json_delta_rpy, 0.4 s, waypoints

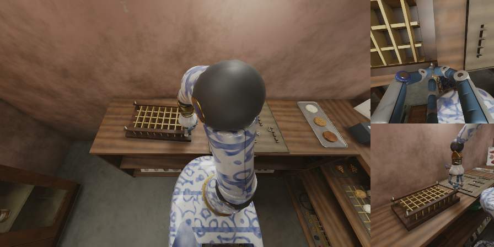R 365 135 113, -1 -5 -100, -64 -77 4, 14, tips 0 -10 145, 12 5 145, -19 11 145. Base. Head 0 57. Camera 10 152 728, 54 0 -84, 0 -100 0

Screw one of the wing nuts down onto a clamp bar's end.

{"arm": {"position": {"x": -4.4, "y": -6.8, "z": 4.9}, "rotation": {"roll": 2.8, "pitch": -0.8, "yaw": 49.5}, "grip": 0.20, "thumb": {"thumb_x": 0.0, "thumb_y": -10.0, "thumb_z": 1.0}, "index": {"index_x": 6.5, "index_y": 4.8, "index_z": 1.0}, "middle": {"middle_x": -2.8, "middle_y": 2.0, "middle_z": 1.2}}, "head": {"pan": 0.1, "tilt": 0.0}}
